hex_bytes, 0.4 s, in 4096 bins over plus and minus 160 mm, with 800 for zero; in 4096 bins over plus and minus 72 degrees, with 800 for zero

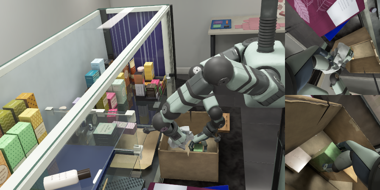R 184 992 1191, -2 100 -9, -98 0 22, 47, tips 13 10 104, 18 70 105, 3 70 105, -11 70 102. L 67 733 1012, 16 36 92, -48 -78 40, 0, tips 8 -39 103, 18 -40 105, 3 -45 108, -10 -38 102. Base. Camera 1093, -5 46 88, 99 11 0

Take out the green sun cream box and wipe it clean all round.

800800800800800800A938078457F48007DE8008007E97FB8007C8800800800800800800800FFF800800800800800800800800800800800800800800800
